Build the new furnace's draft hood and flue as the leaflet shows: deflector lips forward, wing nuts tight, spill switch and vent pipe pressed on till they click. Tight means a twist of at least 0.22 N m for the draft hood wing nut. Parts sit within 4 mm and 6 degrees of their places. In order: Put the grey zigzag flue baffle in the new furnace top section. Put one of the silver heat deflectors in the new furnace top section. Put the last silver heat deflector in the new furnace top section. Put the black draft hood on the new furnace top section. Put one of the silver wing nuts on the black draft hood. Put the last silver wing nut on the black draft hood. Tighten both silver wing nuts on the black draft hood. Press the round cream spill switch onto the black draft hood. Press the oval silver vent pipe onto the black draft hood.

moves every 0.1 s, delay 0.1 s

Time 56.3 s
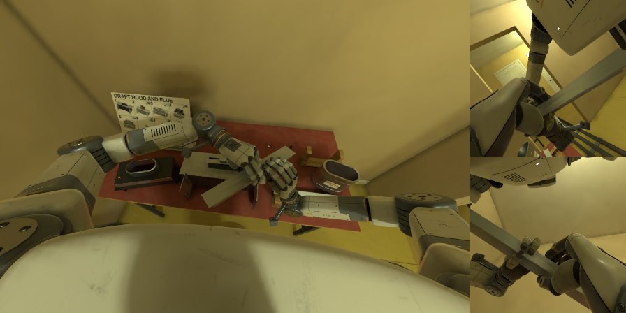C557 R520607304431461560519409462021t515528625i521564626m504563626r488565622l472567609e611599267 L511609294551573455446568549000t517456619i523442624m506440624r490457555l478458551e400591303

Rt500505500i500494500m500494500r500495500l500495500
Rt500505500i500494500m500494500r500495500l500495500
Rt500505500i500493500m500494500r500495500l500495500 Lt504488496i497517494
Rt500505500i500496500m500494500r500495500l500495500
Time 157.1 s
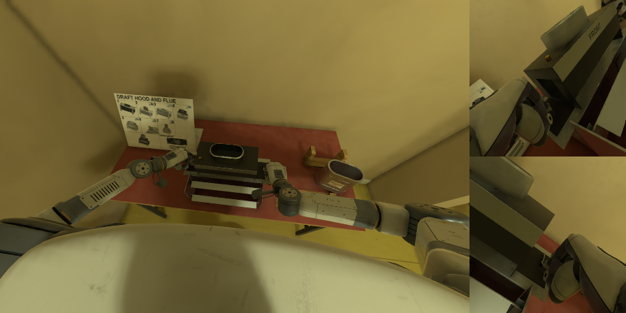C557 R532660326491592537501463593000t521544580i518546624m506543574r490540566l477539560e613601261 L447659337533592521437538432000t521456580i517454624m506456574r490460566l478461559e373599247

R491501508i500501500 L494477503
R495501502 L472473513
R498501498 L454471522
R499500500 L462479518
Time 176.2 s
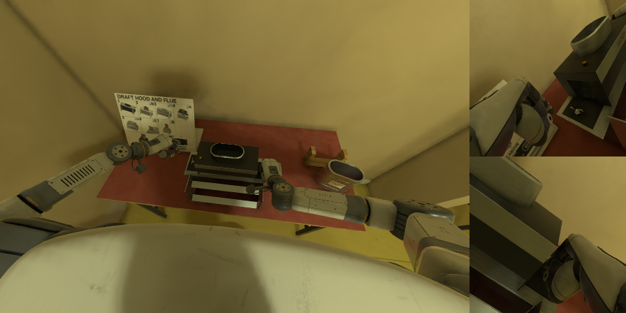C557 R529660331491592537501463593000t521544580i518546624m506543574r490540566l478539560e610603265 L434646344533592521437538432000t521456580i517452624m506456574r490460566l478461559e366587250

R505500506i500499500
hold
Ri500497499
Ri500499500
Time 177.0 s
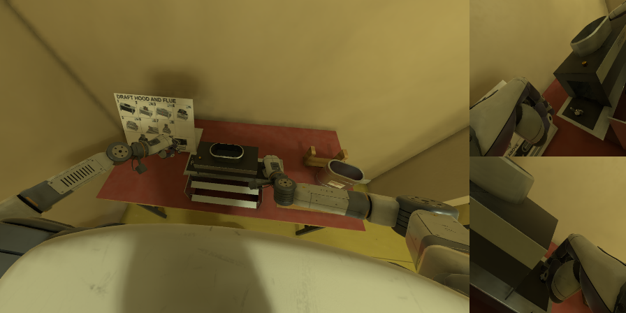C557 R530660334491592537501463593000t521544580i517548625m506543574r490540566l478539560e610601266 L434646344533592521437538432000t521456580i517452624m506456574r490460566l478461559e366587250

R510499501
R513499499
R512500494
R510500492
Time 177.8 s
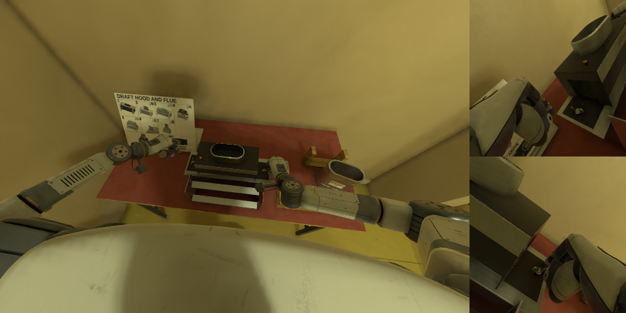C557 R536660332491592537501463593000t521544580i516556627m506543574r490540566l478539560e615599262 L435646344533592521437538432000t521456580i517452624m506456574r490460566l478461559e367587249

R503501493i502489497
R497500488i501492497e502499498
R495499487i500499500
R494499488i500502501
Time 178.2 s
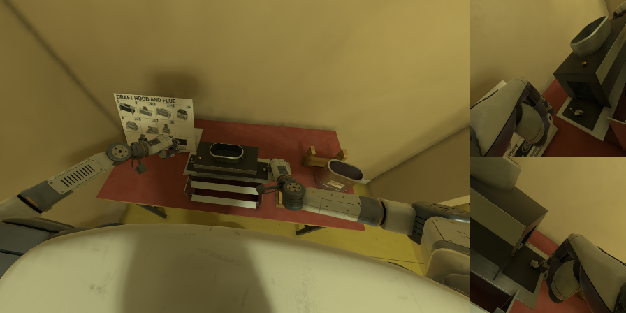C557 R537660329491592537501463593000t521544580i518544623m506543574r490540566l478539560e615599261 L434646344533592521437538432000t521456580i517452624m506456574r490460566l478461559e366587250

R494500490i499504501
R496501494
hold
hold
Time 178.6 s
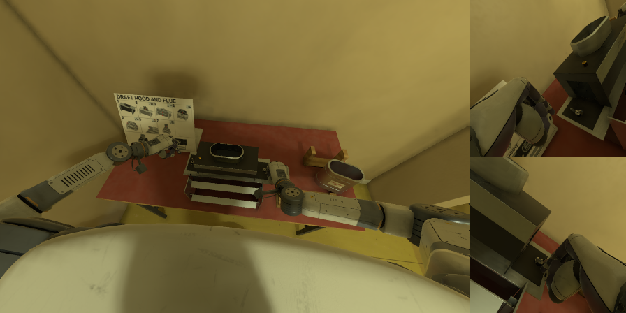C557 R535660326491592537501463593000t521544580i518546624m506543574r490540566l478539560e615600260 L434646344533592521437538432000t521456580i517452624m506456574r490460566l478461559e366587250

Ri500502501
hold
hold
R496499499
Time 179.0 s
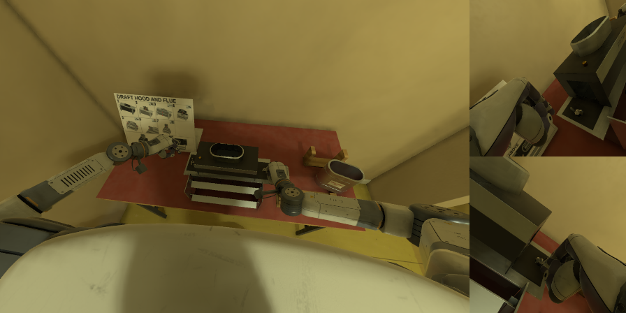C557 R535660326491592537501463593000t521544580i518547624m506543574r490540566l478539560e615600260 L434646344533592521437538432000t521456580i517452624m506456574r490460566l478461559e366587250

R491498499
R487499501
R488500505
R489501508
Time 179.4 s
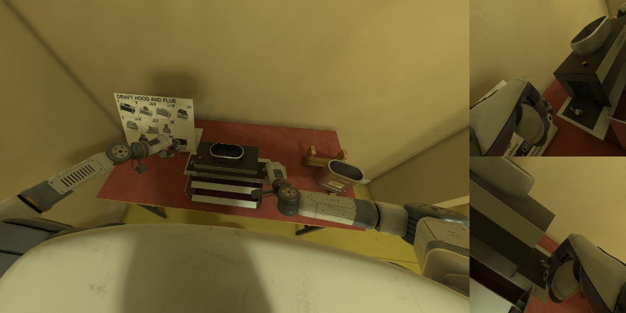C557 R532660326491592537501463593000t521544580i518548624m506543574r490540566l478539560e613601261 L434646344533592521437538432000t521456580i517452624m506456574r490460566l478461559e366587250

R491501509
R492500505i499504501
R493500501i499505502
R493500503
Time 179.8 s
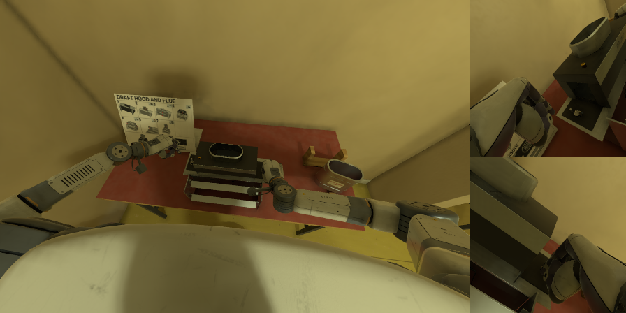C557 R529660328492592537502463593000t521544580i518543623m506543574r490540566l478539560e610603264 L434645344532592521437538432000t521456580i517452624m506456574r490460566l478461559e365587250

R493500507
R494500512i499507502e496498509
R502500516i498509503
R508499516
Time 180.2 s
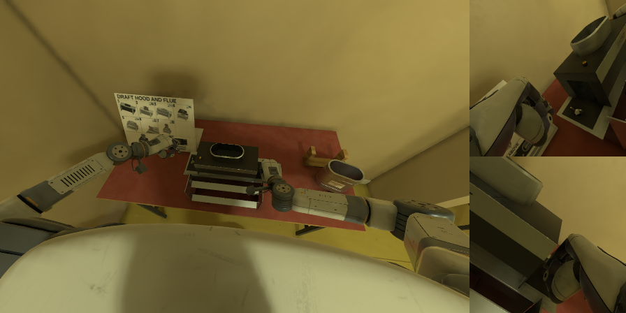C557 R528660330491592537501463593000t521543580i518543623m506543574r490540566l478539560e610603265 L434646344533592521437538432000t521456580i517452624m506456574r490460566l478461559e366587250

R509501512i499506502
R506500506i500503501
Ri500501500
Ri500498499
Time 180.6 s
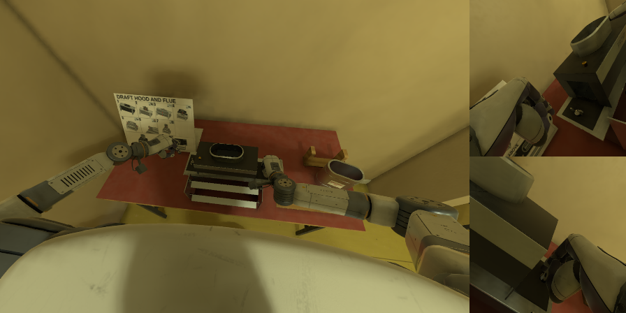C557 R530660334491592537501463593000t521544580i517549625m506543574r490540566l478539560e610601266 L434646344533592521437538432000t521456580i517452624m506456574r490460566l478461559e366587250

hold
hold
hold
hold
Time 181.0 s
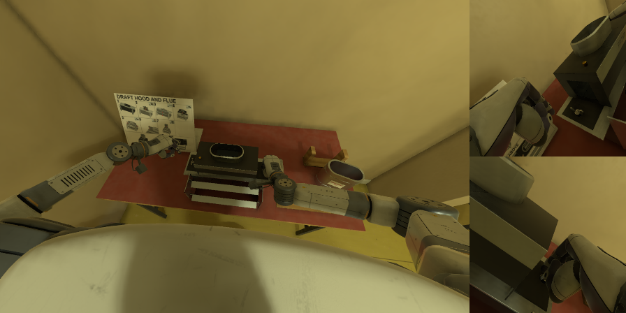C557 R531660334491592537501463593000t521544580i517548624m506543574r490540566l478539560e610601266 L434646344533592521437538432000t521456580i517452624m506456574r490460566l478461559e366587250

R504499500
R509499501
R513499499
R512499495
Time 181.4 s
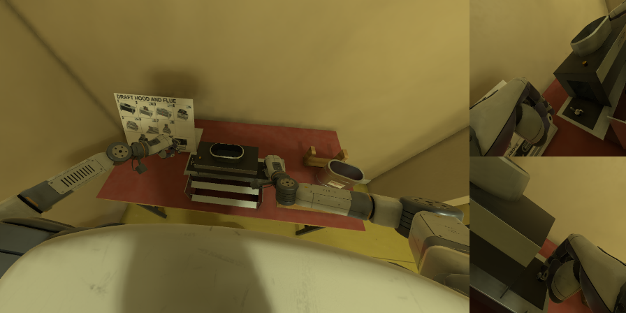C557 R533660334491592537501463593000t521544580i517548624m506543574r490540566l478539560e612601265 L434646344533592521437538432000t521456580i517452624m506456574r490460566l478461559e366587250

R511500492
R509501492i500503501
R509502496
R508502499i500497499
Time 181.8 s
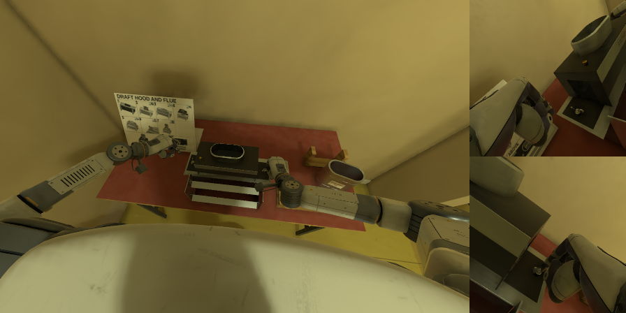C557 R536660332491592537501463593000t521544580i517556627m506543574r490540566l478539560e615599262 L435646344533592521437538432000t521456580i517452624m506456574r490460566l478461559e367587249

R505501498i500494498
R500500494i500493498
R497500490i501494498e502499498
R495500487i501494498e501500498
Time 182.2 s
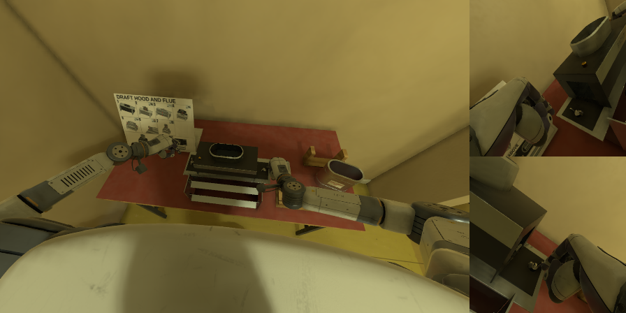C557 R537660331491592537501463593000t521544580i517551625m506543574r490540566l478539560e615599261 L434646344533592521437538432000t521456580i517452624m506456574r490460566l478461559e366587250

R495500488i500497499
R495500490i500500501
R496500494
hold
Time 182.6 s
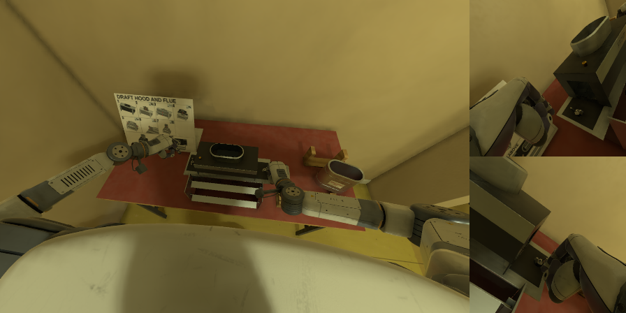C557 R535660326491592537501463593000t521544580i517548625m506543574r490540566l478539560e615600260 L434646344533592521437538432000t521456580i517452624m506456574r490460566l478461559e366587250

hold
hold
hold
R496499499
R491499499
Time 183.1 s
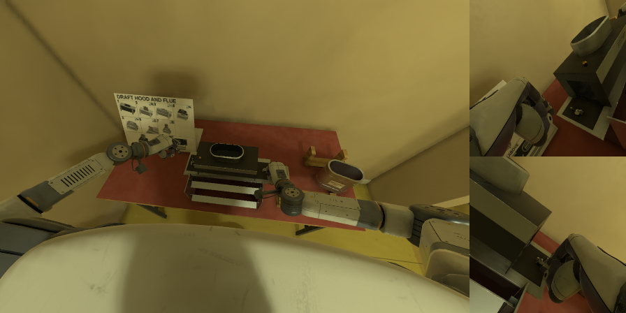C557 R535660326491592537501463593000t521544580i518546624m506543574r490540566l478539560e615600260 L434646344533592521437538432000t521456580i517452624m506456574r490460566l478461559e366587250

R487499502
R488500506
R489501508
R491501508
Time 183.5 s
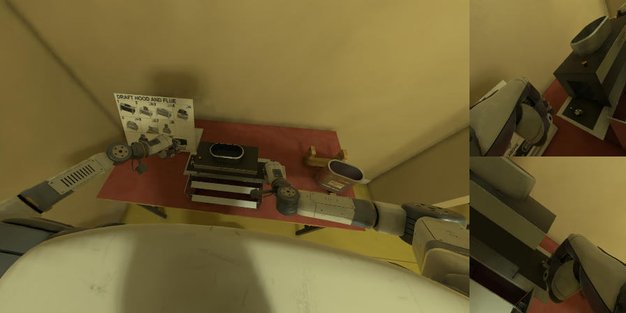C557 R531660327491592537501463593000t521544580i518546624m506543574r490540566l478539560e612602262 L434646344533592521437538432000t521456580i517452624m506456574r490460566l478461559e366587250

R492501504i500502501
R493501501i499506502
R493501503i499507503
R495500507
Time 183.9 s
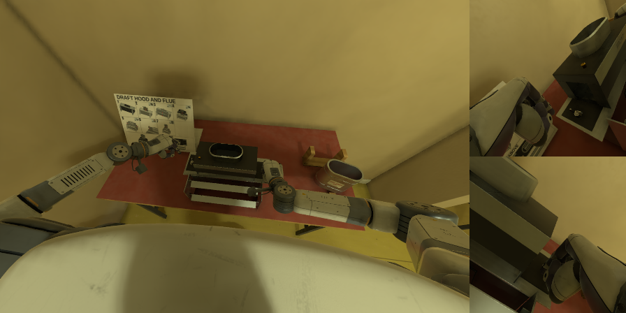C557 R529660328491592537501463593000t521544580i518543623m506543574r490540566l478539560e610603264 L434645344532592521437538432000t521456580i517452624m506456574r490460566l478461559e365587250

R500499512e499496508
R505499515i499507502
R508500515
R507501510i499503501
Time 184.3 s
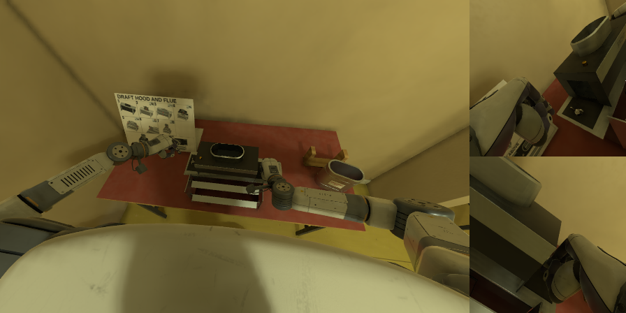C557 R529660331491592537501463593000t521544580i518547624m506543574r490540566l478539560e610602266 L434646344533592521437538432000t521456580i517452624m506456574r490460566l478461559e366587250

R505500506i499502501
R502500502i500501500
Ri500499500
hold
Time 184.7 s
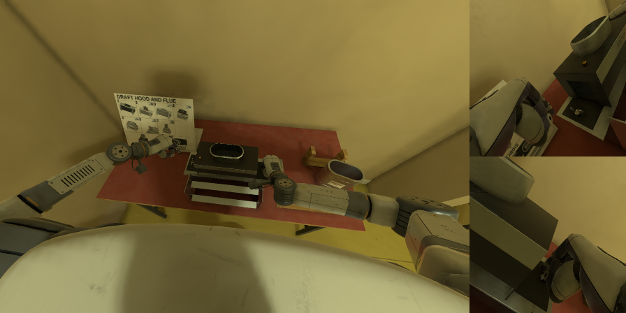C557 R531660334491592537501463593000t521544580i517548625m506543574r490540566l478539560e610601266 L434646344533592521437538432000t521456580i517452624m506456574r490460566l478461559e366587250

Ri500499500
hold
hold
R505499500
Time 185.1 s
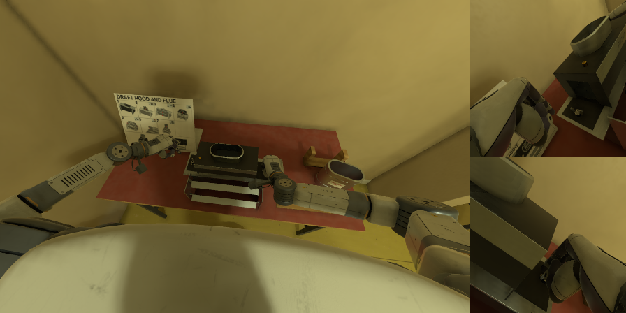C557 R530660334491592537501463593000t521544580i517548624m506543574r490540566l478539560e610601266 L434646344533592521437538432000t521456580i517452624m506456574r490460566l478461559e366587250

R510499501
R513499499
R512500495
R511501492
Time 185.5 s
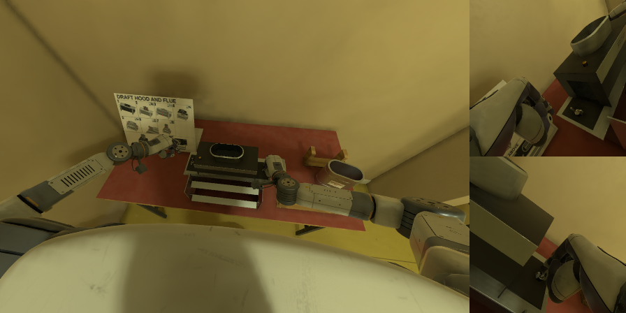C557 R533660334491592537501463593000t521544580i517547624m506543574r490540566l478539560e612600264 L434646344533592521437538432000t521456580i517452624m506456574r490460566l478461559e366587250

R510501491i500499500
R509502495i500496499
R509502499i500495498
R508502498
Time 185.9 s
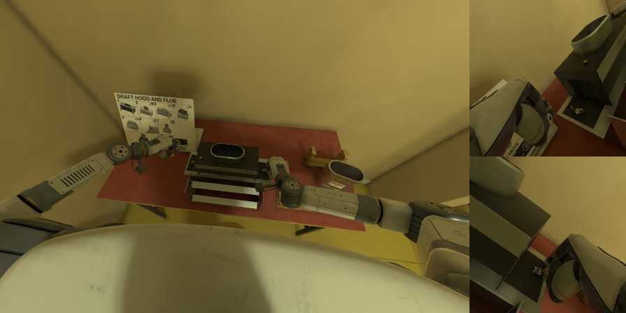C557 R536660332490592537501463593000t521544580i517554626m506543574r490540566l478539560e615599261 L435646344533592521437538432000t521456580i517452624m506456574r490460566l478461559e367587249

R506501493i501490497
R499500487i501491497e503499497
R495500486i501492498
R494500488i500499500
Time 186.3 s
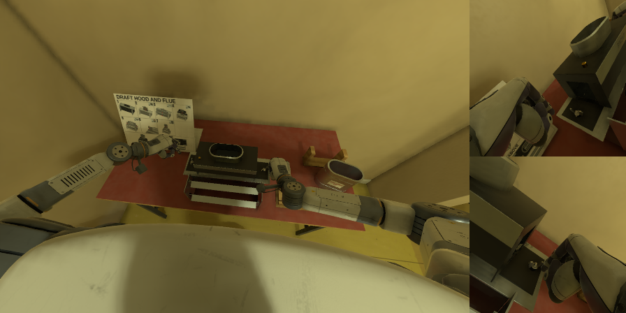C557 R537660330491592537501463593000t521544580i517547624m506543574r490540566l478539560e615599261 L434646344532592521437538432000t521456580i517452624m506456574r490460566l478461559e365587250

R494500490i500503501
R496500494i500502501
Ri500502501
hold
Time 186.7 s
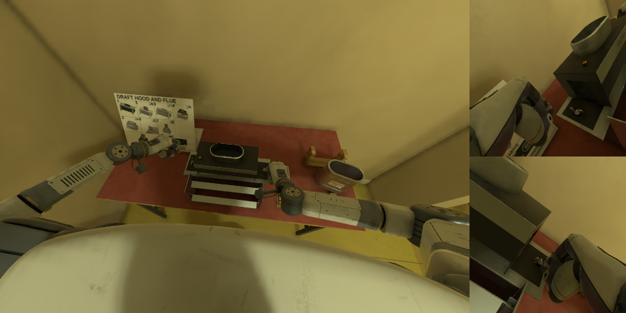C557 R535660326491592537501463593000t521544580i518547624m506543574r490540566l478539560e615600260 L434646344533592521437538432000t521456580i517452624m506456574r490460566l478461559e366587250

R499500500
hold
hold
hold
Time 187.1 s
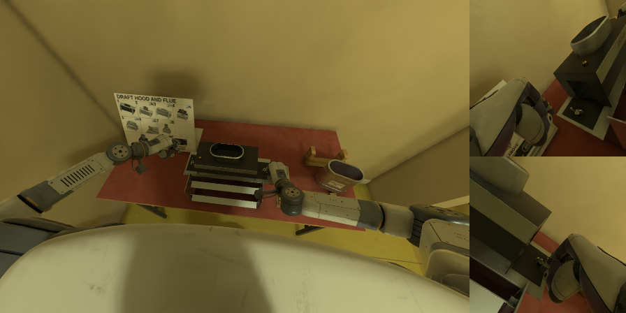C557 R535660326491592537501463593000t521544580i518547624m506543574r490540566l478539560e615600260 L434646344533592521437538432000t521456580i517452624m506456574r490460566l478461559e366587250

R496499499
R491499499
R488499502
R488500506
R489501508
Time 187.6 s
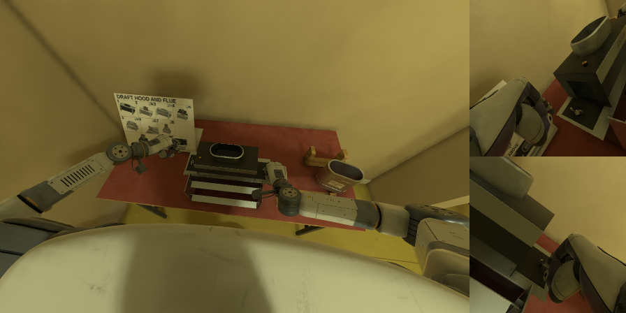C557 R532660326491592537501463593000t521544580i518547624m506543574r490540566l478539560e613601261 L434646344533592521437538432000t521456580i517452624m506456574r490460566l478461559e366587250

R490501508
R492501504i499503501
R492501501i499504501
R493501503i499505502e498499505
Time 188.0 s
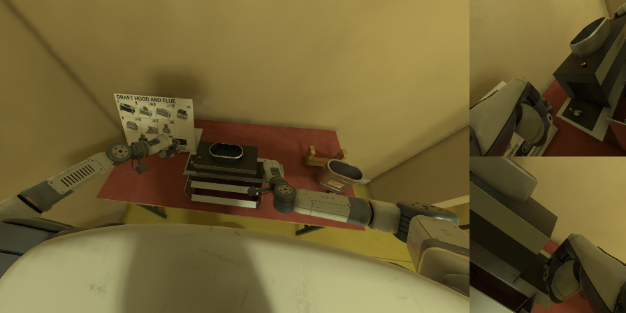C557 R529660328492592537502463593000t521544580i518542623m506543574r490540566l478539560e610603263 L434645344532592521437538432000t521456580i517452624m506456574r490460566l478461559e365587250

R493500507
R498500513i499505502
R503499515i498508503
R508500515i498509503
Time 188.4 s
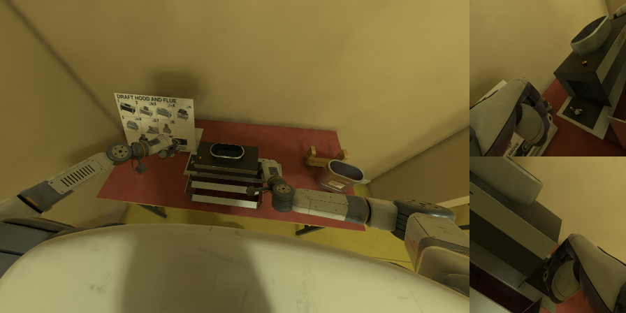C557 R528660330491592537501463593000t521544580i518543623m506543574r490540566l478539560e610603265 L434646344533592521437538432000t521456580i517452624m506456574r490460566l478461559e366587250

R509501511i499506502
R505500506i500501500
Ri500499500
hold
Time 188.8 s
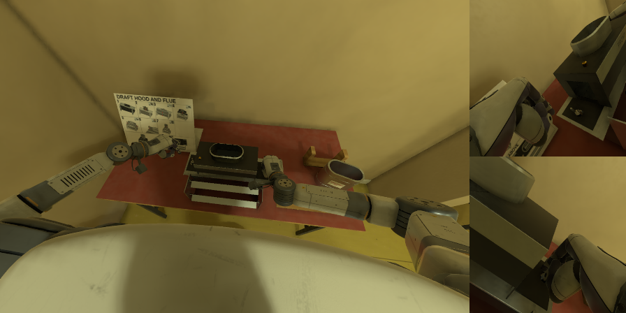C557 R530660334491592537501463593000t521544580i517550625m506543574r490540566l478539560e610602265 L434646344532592521437538432000t521456580i517452624m506456574r490460566l478461559e366587249

hold
hold
R505500501
R510499501
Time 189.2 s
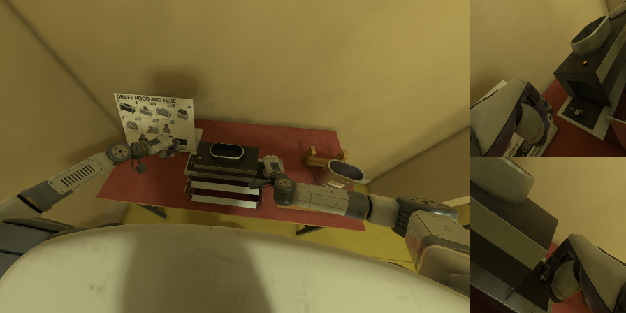C557 R530660334491592537501463593000t521544580i517548625m506543574r490540566l478539560e610602265 L434646344533592521437538432000t521456580i517452624m506456574r490460566l478461559e366587250

R513499498
R512499495
R511501492
R510501492
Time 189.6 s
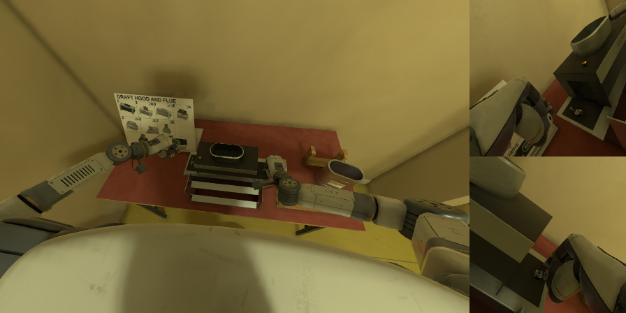C557 R534660333491592537501463593000t521544580i517549625m506543574r490540566l478539560e613600263 L434646344533592521437538432000t521456580i517452624m506456574r490460566l478461559e366587250

R508502495i500497499
R508502499i501493498
R507502498i501490497e503496500
R503501493i502489497
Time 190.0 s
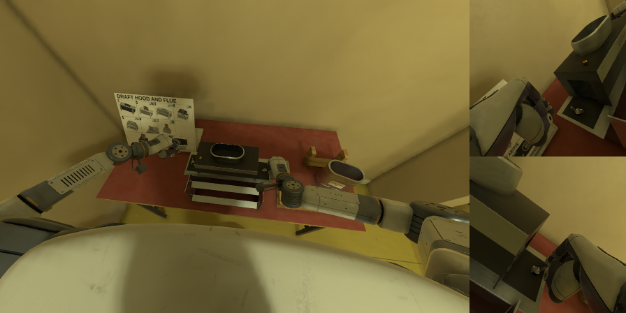C557 R537660332491592537501462593000t521544580i516556627m506543574r490540566l478539560e615599261 L434646344533592521437538432000t521456580i517452624m506456574r490460566l478461559e367587249

R497500489
R495500487i500499500
R494500487i500502501
R495500489
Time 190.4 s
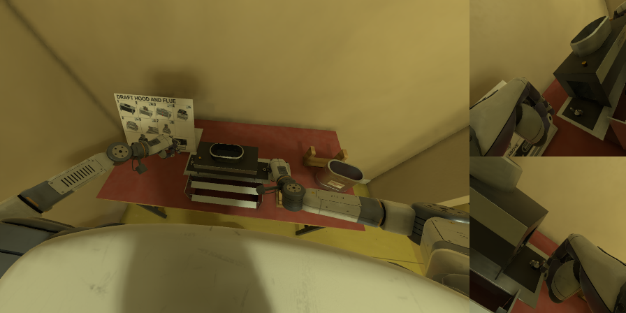C557 R537660329491592537501463593000t521544580i518545624m506543574r490540566l478539560e616599260 L434646344533592521437538432000t521456580i517452624m506456574r490460566l478461559e366587250

R496500494
hold
hold
hold
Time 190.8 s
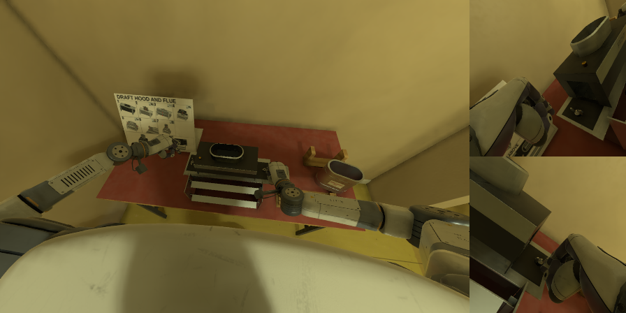C557 R535660326491592537501463593000t521544580i518547624m506543574r490540566l478539560e615600260 L434646344533592521437538432000t521456580i517452624m506456574r490460566l478461559e366587250

hold
hold
R496499499
R491499499
R487499502
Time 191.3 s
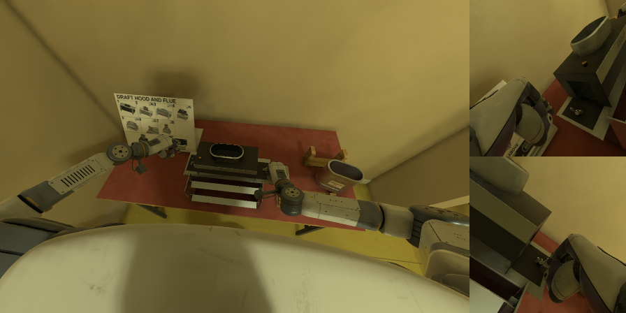C557 R535660326491592537501463593000t521544580i518547624m506543574r490540566l478539560e615601260 L434646344533592521437538432000t521456580i517452624m506456574r490460566l478461559e366587250

R488500505
R489501508e491503511
R491501508
R492501504i499503501
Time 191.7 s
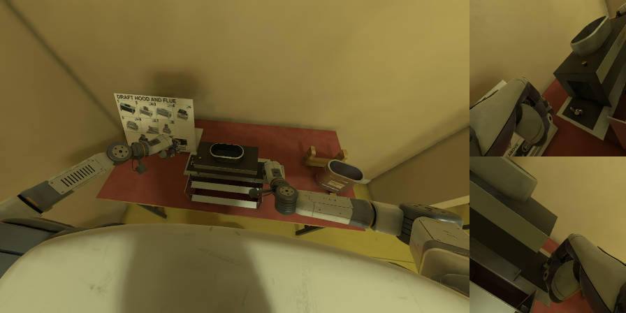C557 R530660327491592537501463593000t521544580i518544623m506543574r490540566l478539560e611603262 L434646344533592521437538432000t521456580i517452624m506456574r490460566l478461559e366587250

R493501501i499504501
R493501503
R497500508i499504502
R501499512
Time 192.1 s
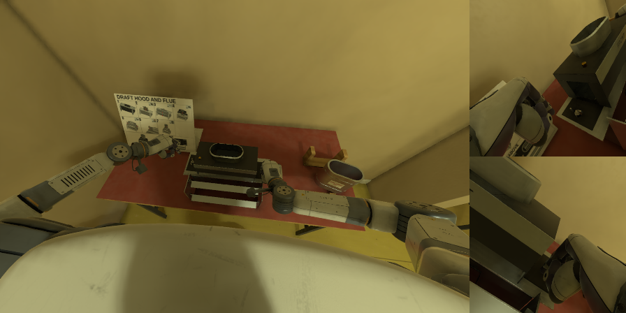C557 R528661328491593537501463593000t521543580i518543623m506543574r490540566l478539560e610603264 L434646344533592521437538432000t521456580i517452624m506456574r490460566l478461559e366587249

R505499514i499506502
R508500515i498509503
R510500515i498513505
R510500513
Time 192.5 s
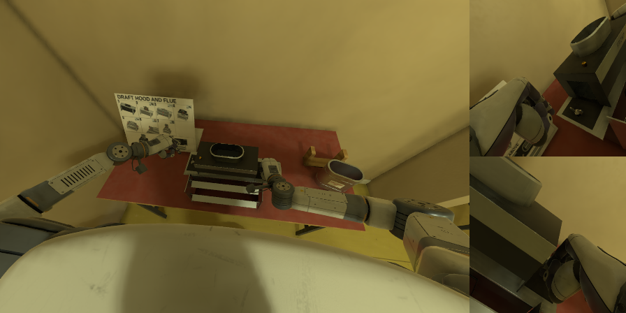C557 R528660331490593537501463593000t521544580i519536619m506543574r490540566l478539560e610603266 L434646344533592521437538432000t521456580i517452624m506456574r490460566l478461559e366587250

Ri496519508
Ri496522510
Ri495524510
Ri495526511
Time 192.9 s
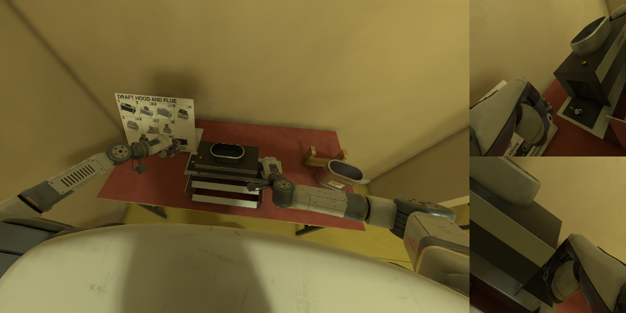C557 R529660332490593536501463593000t521544580i520532616m506543574r490540566l478539560e610603266 L434646344533592521437538432000t521456580i517452624m506456574r490460566l478461559e367587250

Ri495528511
Ri494530511
R508500507i494531510
R505500502i494531510
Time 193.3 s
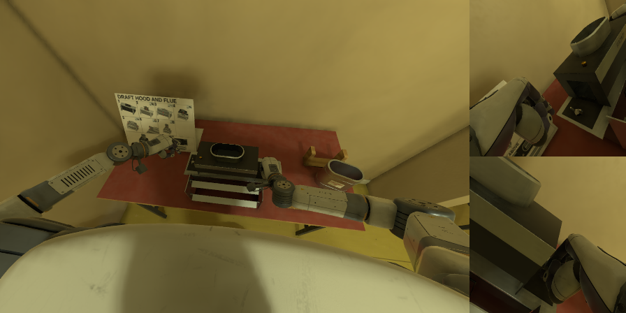C557 R529660332490593536501464593000t521543580i520534618m506543574r490540566l478539560e610603266 L435646344533592521437538432000t521456580i517452624m506456574r490460566l478461559e367587251

R503496500i494531509
R499492496i499504501e503496502
R499483497i501493499e504493505
R499478499i501491498
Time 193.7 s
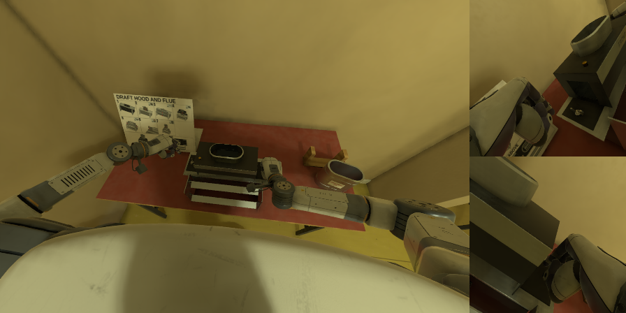C557 R529658331491592537501463593000t521544580i515560628m506543574r490540566l478539560e610602265 L434646344533592521437538432000t521456580i517452624m506456574r490460566l478461559e366587249

R516475499i501492498
R547472498i501493498e538465478
R556475497e542460472
R537484497i501497499
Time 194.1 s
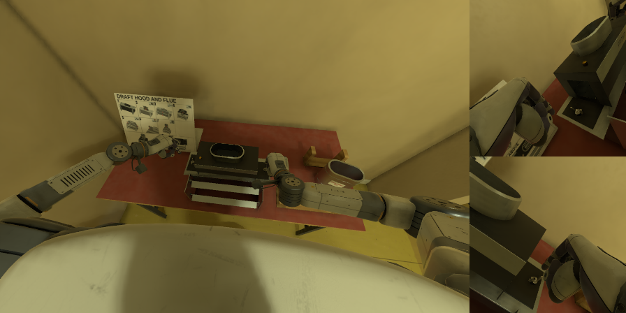C557 R536649330491592537501463593000t521544580i517551625m506543574r490540566l478539560e617596262 L434646344533592521437538432000t521456580i517452624m506456574r490460566l478461559e366587249

hold
Ri500499500
Ri500499500
hold
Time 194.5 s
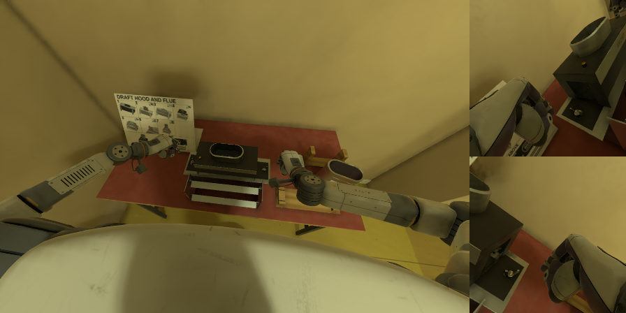C557 R545645330491592537501463593000t521544580i517548625m506543574r490540566l478539560e624589258 L434646344533592521437538432000t521456580i517452624m506456574r490460566l478461559e366587250

hold
R501500499
R501500499
hold
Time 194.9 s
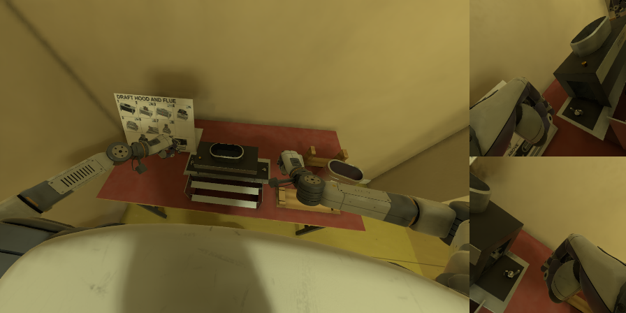C557 R544646330491592537501463593000t521544580i517547624m506543574r490540566l478539560e623589258 L434646344533592521437538432000t521456580i517452624m506456574r490460566l478461559e366587250

Ri500501500
hold
hold
Rt500500502i499505501
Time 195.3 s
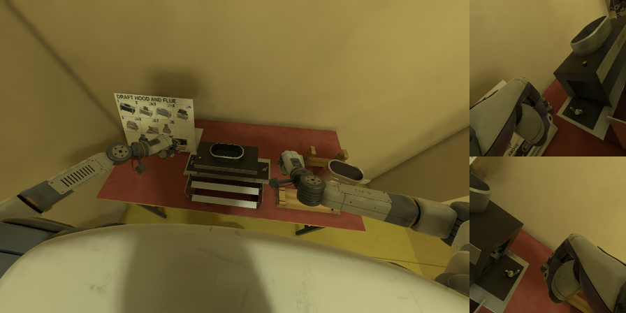C557 R545646330491592537501463593000t521544580i518546624m506543574r490540566l478539560e624589258 L434646344533592521437538432000t521456580i517452624m506456574r490460566l478461559e366587250

Rt499499517i499517505m499501512
Rt497482538i499539505m498514535
Rt494454541i503551501m499537547l501500500
Rt496449526i506542497m501558537
